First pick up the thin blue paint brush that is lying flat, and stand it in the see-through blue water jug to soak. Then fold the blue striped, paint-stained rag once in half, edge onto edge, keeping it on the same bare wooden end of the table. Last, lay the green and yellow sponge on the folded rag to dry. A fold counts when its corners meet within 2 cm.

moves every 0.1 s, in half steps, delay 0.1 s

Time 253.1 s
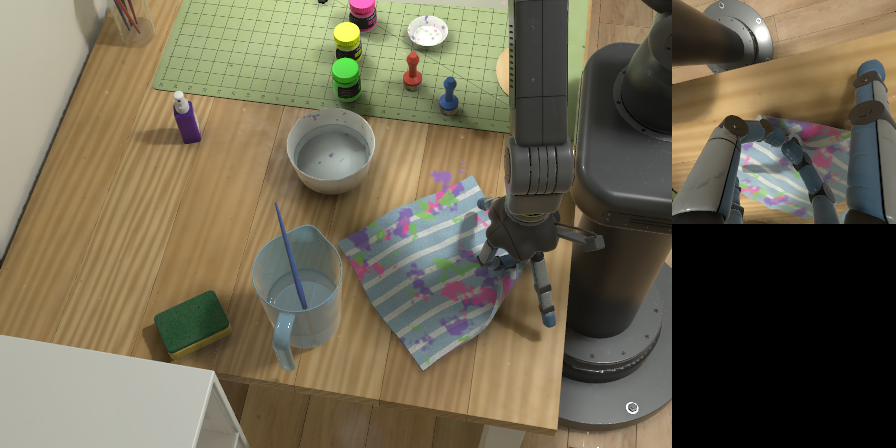C560 R544797411500600500410500455001t500491634i602500639m499508633r399500640e552677483

R464496558500446500500i499500501r504500502
R466496560500450500500r503500502
R466496560500460500500r503500501
R466496560502472500500r503500501
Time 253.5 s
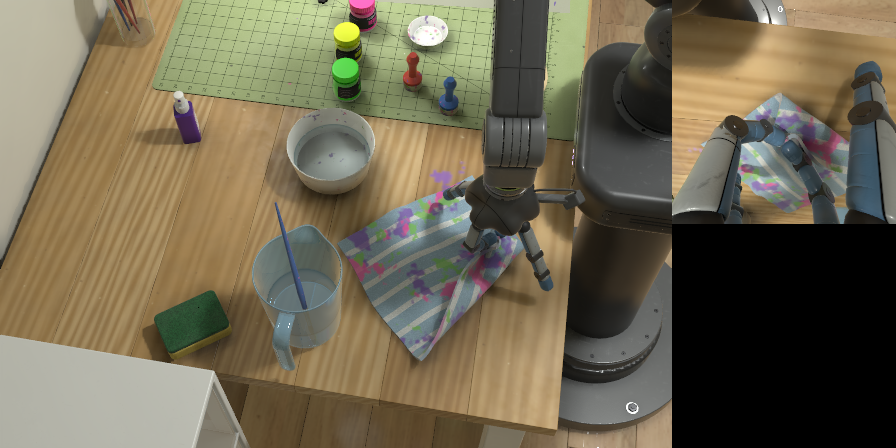C560 R538796421500600499427500432001t500491633i601500640m499508633r402500642e553680494

R466498560
R468498560502496500500r505500502
R470498562500504502500r505500503
R473498564500508502500r505500502e535494539
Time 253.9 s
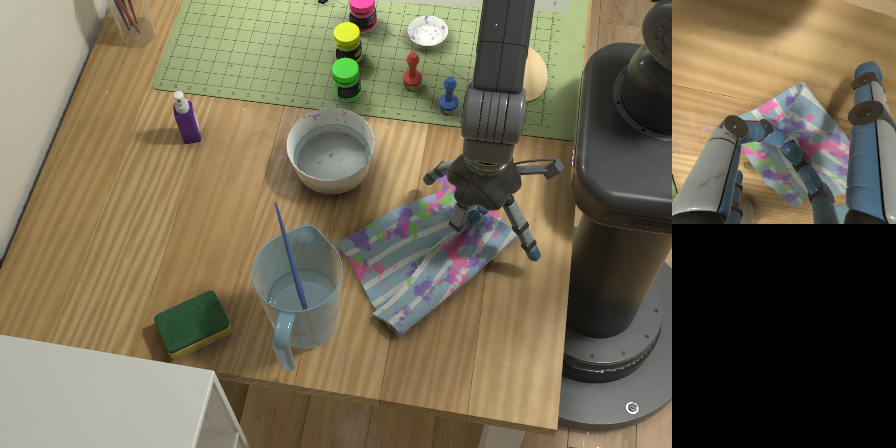C560 R533795430500600500431500428001t500491633i601500640m499508633r407500644e557681502

R479498565500510500500e539492537
R487498567500512500500
R493496568500512500500
R499498568500514500500
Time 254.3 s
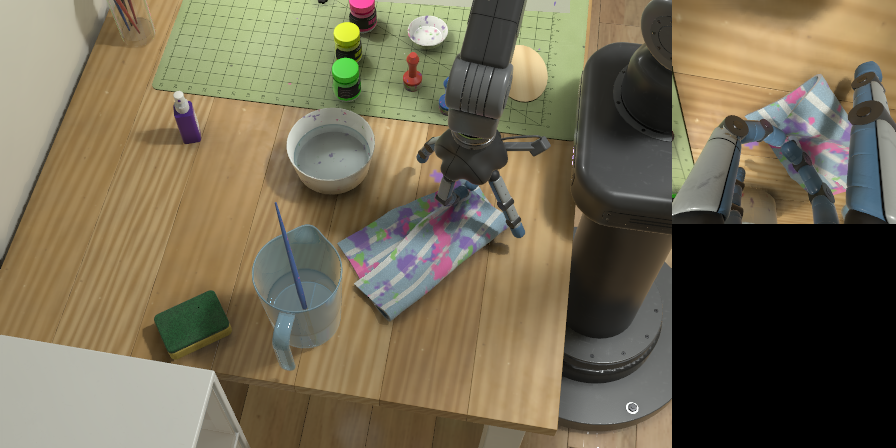C560 R530795441500600500427500432001t500491633i601500640m499508633r411500645e564680508

R500498556500512500500
R501500536
hold
hold
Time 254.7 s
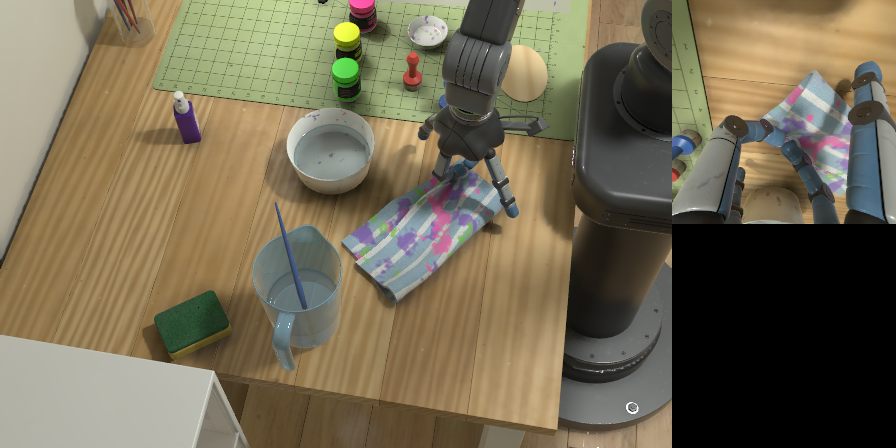C560 R530795448500600500423499436001t500491633i601500640m499508633r411500645e569679512

hold
hold
hold
hold
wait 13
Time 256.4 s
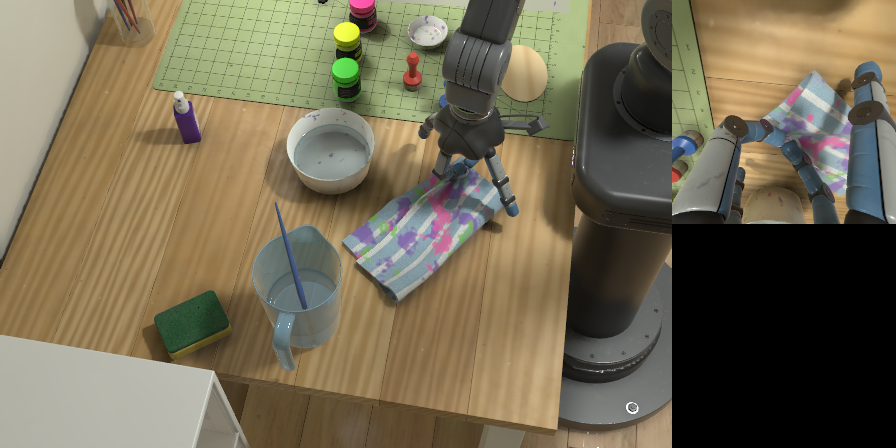C560 R530795448500600500423500436001t500491633i601500640m499508633r411500645e569679512

hold
hold
hold
hold
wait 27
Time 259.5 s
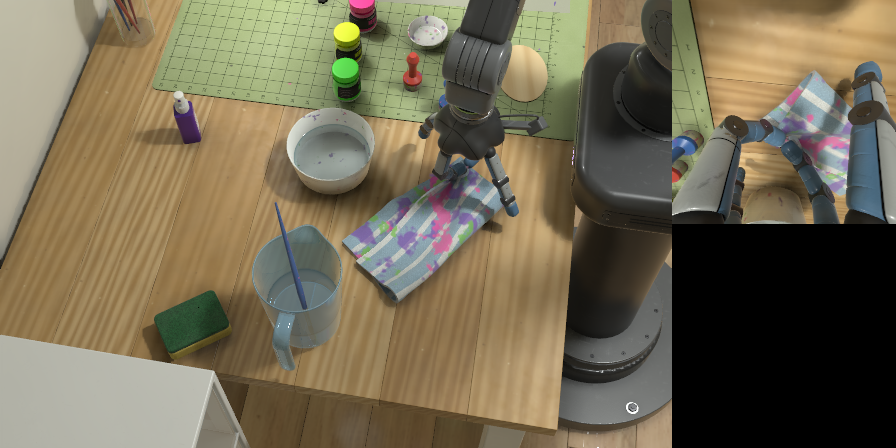C560 R530795448500600500423500436001t500491633i601500640m499508633r411500645e569679512

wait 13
R501500512500496500500
R504500524500490500500
R506500534500486500500
R507500537500486500500
R505498536500486500500
